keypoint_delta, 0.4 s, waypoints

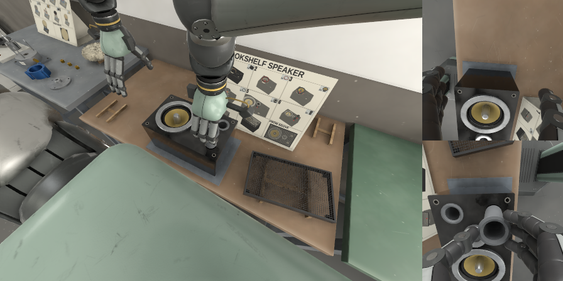R 1 352 254, 0 100 -1, -42 -1 -91, 42, tips 0 -28 145, 23 23 146, 0 32 147, -23 23 146. L -257 326 451, 0 100 -1, 47 1 88, 126, tips 0 76 145, 23 -74 147, 0 -74 147, -23 -74 146. Base. Camera 589, 0 85 52, 100 0 0

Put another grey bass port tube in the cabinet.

R499503499494500490505501515t500510497i500498499m500487497r500499500 L500500498502498503500502504t500500500i500499500m500500500r500500500 B500500500
